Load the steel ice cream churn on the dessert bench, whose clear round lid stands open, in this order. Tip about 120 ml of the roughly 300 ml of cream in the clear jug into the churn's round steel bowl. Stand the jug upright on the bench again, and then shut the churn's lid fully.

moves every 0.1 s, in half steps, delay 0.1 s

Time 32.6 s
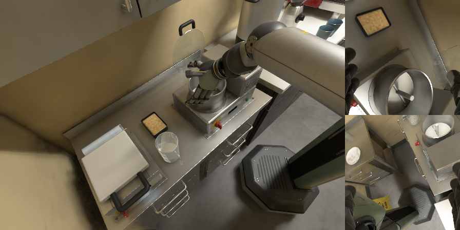C554 R622538413449573454466533588126t500425645i523574647m500574647r477574647e677542492 L504604366447572545500447585123t500571645i523431647m500431646r477431647e568540264

L530452570530484487500
L532452572530486487500
L532456570532486487500
L532456570532486487500
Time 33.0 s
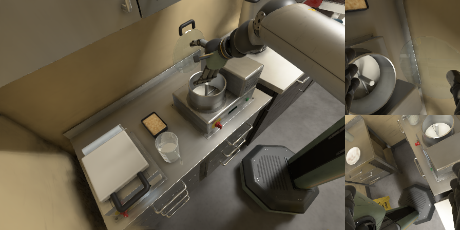C554 R622538413449573454466533588126t500425645i523574647m500574647r477574647e677542492 L510594382449566554485431570123t500571645i523431647m500431646r477431647e566540270

L531458568530486487500
L529464564527488489500
L524472551523490491500
L518478536517492494500
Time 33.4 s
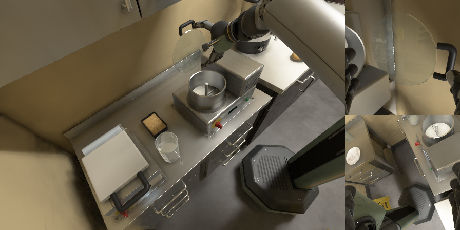C554 R622538413449573454466533588126t500425645i523574647m500574647r477574647e677542492 L517585399449558563470419549123t500571645i523431647m500431646r477431647e564542277

L513484524512494497500
hold
L504496500
L502498496500500500500
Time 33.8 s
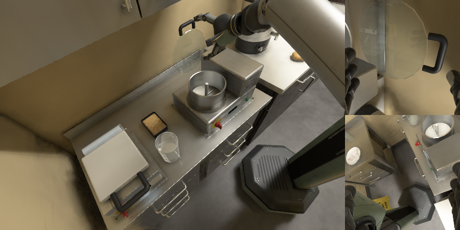C554 R622538413449573454466533588126t500425645i523574647m500574647r477574647e677542492 L519582404447554566466416542123t500571645i523431647m500431646r477431647e563544281

hold
L502498500t500497500i500502500m500502500r500502500
L493496509t500494500i500505500m500506500r500506500
L481494522t500491500i500508500m500509500r500509500
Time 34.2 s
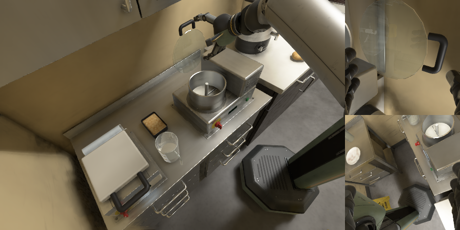C554 R622538413449573454466533588126t500425645i523574647m500574647r477574647e677542492 L519582404448554566466416542122t500571645i523431647m500431647r477431647e563544281

L465492538t500489500i500510500m500510500r500510500
L456494549500500498500t500491500i500511500m500511500r500510500e499492560
L456498549t500493500i500511500m500511500r500511500
L463504542t500494500i500512500m500512500r500512500
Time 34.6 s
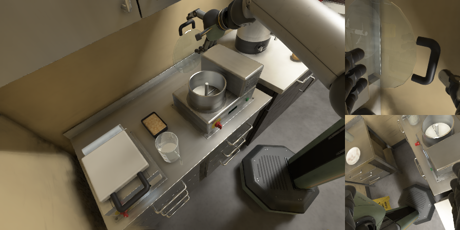C554 R622538413449573454466533588126t500425645i523574647m500574647r477574647e677542492 L511581414448555566465416543097t500559645i523444647m500444647r477444647e563543290

L475518527t500494500i500512500m500511500r500512500
L486528515t500493500i500512500m500512500r500512500
L498524500t500492500i500512500m500512500r500512500
L507512489500500500500t500491500i500512500m500512500r500512500
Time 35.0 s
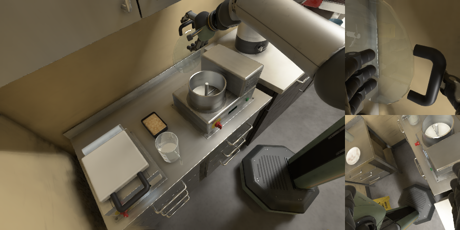C554 R622538413449573454466533588126t500425645i523574647m500574647r477574647e677542492 L505586420448555566465416543078t500553645i523457647m500458647r477458647e563545299

L523502470498500500500t500503500i500512500m500512500r500512500
L538496452496500498500t500497500i500501500m500501500r500501500
L550496435494500495500t500486500i500502499m500502499r500502499
L559494426494500495500t500471498i500506498m500506498r500506498
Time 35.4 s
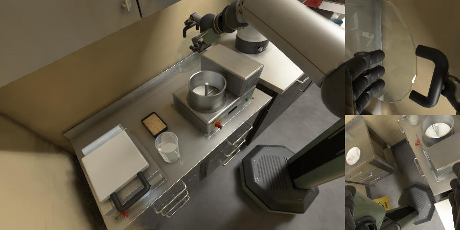C554 R622538413449573453466533588126t500425645i523574647m500574647r477574647e677542492 L511585413449556565465417544069t500555645i523467647m500467647r477467647e563545293

L561500422494500495500t500464495i500513497m500513497r500513497
L561510424493500495500
L561518426493500495500t500471490i500519496m500519496r500519496
L556524430494500495500t500480493i500517497m500517497r500517497
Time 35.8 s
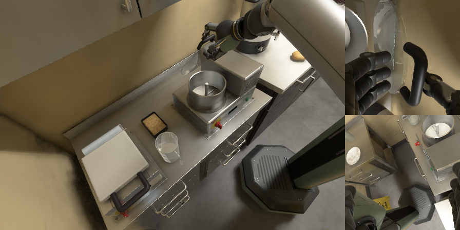C554 R622538413449573453466533588126t500425645i523574647m500574647r477574647e677542492 L522586399450560562462420547031t500526642i523476644m500477644r477477644e564543279

L554534432494500495500t500511505i500492503m500492503r500492503
L552542435493502495500t500521508
L549550439493502493500t500524508i500483504m500483504r500482504e511510457
L547558445495500493500t500518503i500493501m500492501r500492501
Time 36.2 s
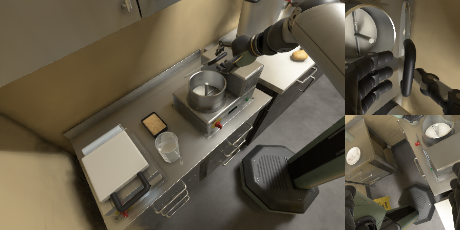C554 R622538413450573453466533588126t500425645i523574647m500574647r477574647e677542492 L534595383453565559459424551032t500527645i523476646m500477646r477477646e566545267

L542564450494500495500t500511501m500497500
L535570456494500495500t500505500
L530574463493500495500t500500499r500501500
L526578469493500495500t500496499
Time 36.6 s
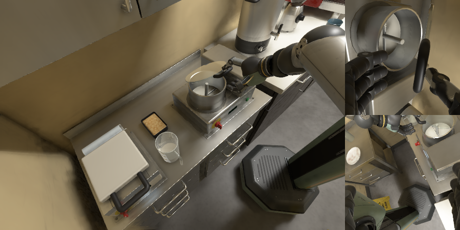C554 R622537413449573453466533588126t500425645i523574647m500574647r477574647e677542492 L542610373455569556456428554051t500541647i523472647m500472646r477471647e568551259

L519570476494500495500t500494499
L516560482496500496500t500492499
L512546487t500492499
L507532491498500498500t500492499
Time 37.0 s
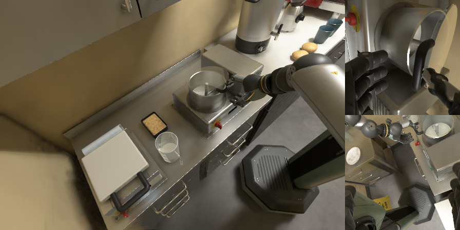C554 R622538413450573453466533588126t500425645i523574647m500574647r477574647e677542492 L546625369458573554454432557047t500536646i523472647m500472646r477472647e569559256

L505524493t500492499e500504500
L504516496t500493499e500500502
L502510496e502506500
L502508496
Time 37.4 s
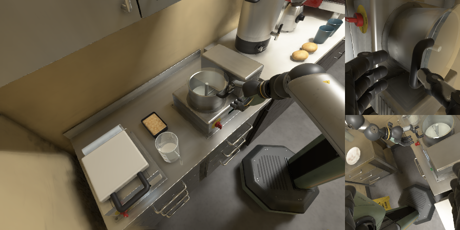C554 R622538413449573454466533588126t500425645i523574647m500574647r477574647e677542492 L546630368458574553454432557040t500529645i523472647m500472646r477472647e569561255

L502506496498500500500
L502506496
L502504498t500499500
L502504498
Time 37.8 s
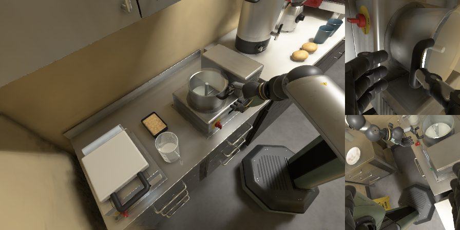C554 R622538413449573454466533588126t500425645i523574647m500574647r477574647e677542492 L547631368458574552454433558038t500527645i523472647m500472646r477472647e569562256

L502504498t500501500
L502506496
L504506496
L502506498t500502500
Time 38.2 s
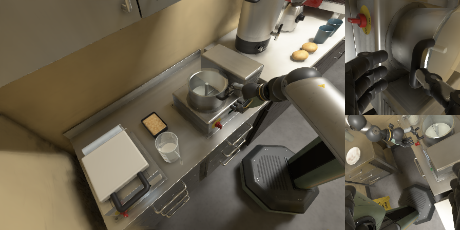C554 R622538413449573454466533588126t500425645i523574647m500574647r477574647e677542492 L547633368458574552453433558038t500528645i523472647m500472646r477472647e570563256

L502506498
hold
L502496498t500501501
L500482498t500500501
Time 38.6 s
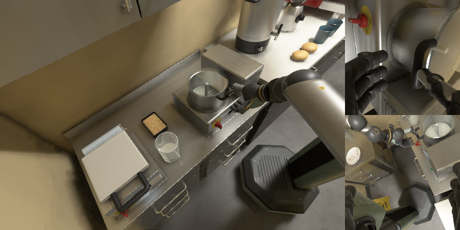C554 R622537413449573454466533588126t500425645i523574647m500574647r477574647e677542492 L547633368458574552454433558041t500530644i523472647m500472646r477472647e570564255

L493464495
L485452490
L472454481
L459460475
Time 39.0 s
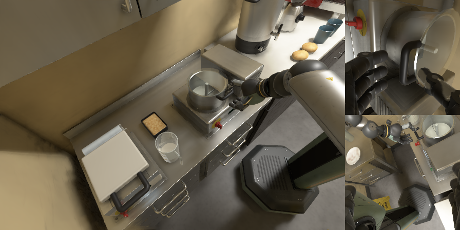C554 R622538413449573453466533588126t500425645i523574647m500574647r477574647e677542492 L544626367458574552454433558041t500530645i523472647m500472646r477472647e570560255

L443462467
L436464463
L440468465
L449474472
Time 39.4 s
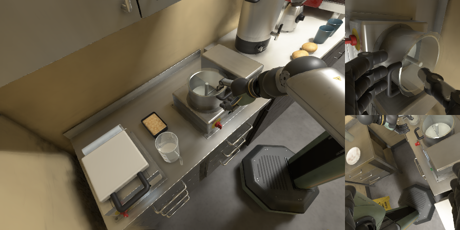C554 R622537413449573454466533588126t500425645i523574647m500574647r477574647e677542492 L533619361458574552453433558041t500530645i523472647m500472646r477472647e572556249

L464480478
L478484485500500500500
hold
L498496496
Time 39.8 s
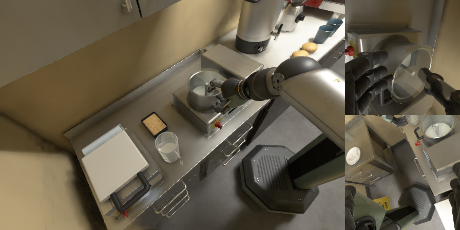C554 R622537413449573454466533588126t500425645i523574647m500574647r477574647e677542492 L524614356459574552453433558041t500530645i523472647m500472646r477472647e574554246

hold
hold
L499494492t500501499i500498500m500499500r500498500
L494486483t500505499i500495500m500495500r500495500
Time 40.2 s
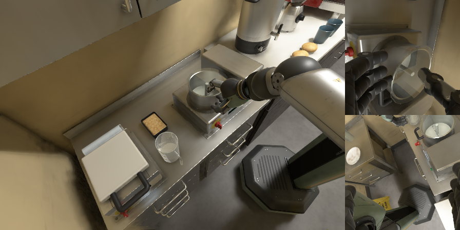C554 R622537413449573454466533588126t500425645i523574647m500574647r477574647e677542492 L524614356459575552453433558041t500530645i523472647m500472646r477472647e574554246

L487476472t500508500i500492500m500492500r500491500e510484485
L480470462t500511500i500489500m500489500r500489500e514478479
L475462451t500512500i500488500m500488500r500488500
L470456444t500513500i500488500m500488500r500488500
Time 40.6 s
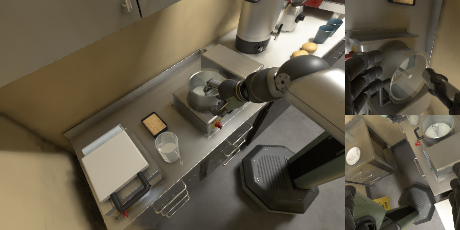C554 R622538413449573454466533588126t500425645i523574647m500574647r477574647e677542492 L521610351458574552453433558053t500536645i523465647m500465646r477465647e576551243

L472458448t500513500i500488500m500488500r500488500
L477466455t500513500i500488500m500488500r500488500
L484474468t500513500i500488500m500488500r500488500
L490482481t500513500i500488500m500488500r500488500
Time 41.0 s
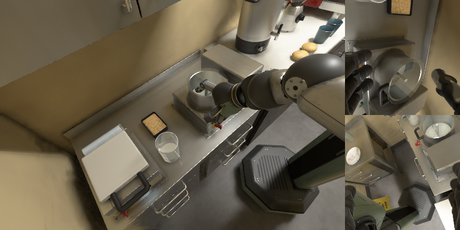C554 R622537412449573454466533588126t500425645i523574647m500574647r477574647e677542492 L514601339458574552453433558085t500551645i523449647m500449647r477449647e581548237

L497490490t500512500i500490500m500490500r500490500
hold
hold
hold
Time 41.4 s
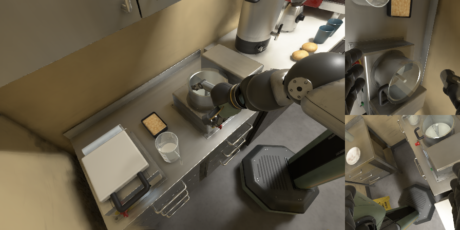C554 R622538413449573454466533588126t500425645i523574647m500574647r477574647e677542492 L513599338459574552453433558106t500563645i523439647m500439647r477439647e582547236

L502498498
hold
hold
hold
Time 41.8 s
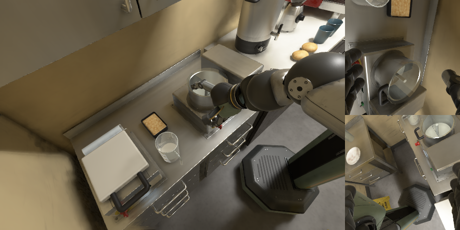C554 R622537413449573454466533588126t500425645i523574647m500574647r477574647e677542492 L513599338458574552453433558109t500565645i523438647m500438647r477438647e582547236

hold
hold
hold
hold
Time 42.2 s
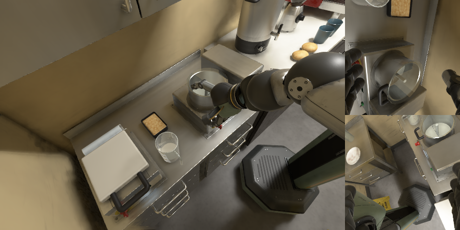C554 R622537413449573454466533588126t500425645i523574647m500574647r477574647e677542492 L513599338458574552453433558110t500565645i523438647m500438647r477438647e582547236

hold
hold
hold
hold
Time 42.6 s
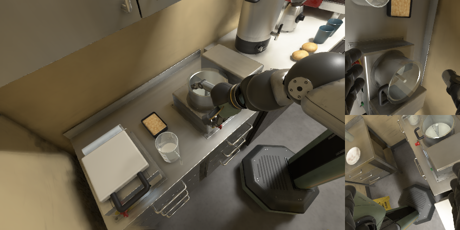C554 R622537413449573454466533588126t500425645i523574647m500574647r477574647e677542492 L513599338458574552453433558110t500565645i523438647m500438647r477438647e582547236

hold
hold
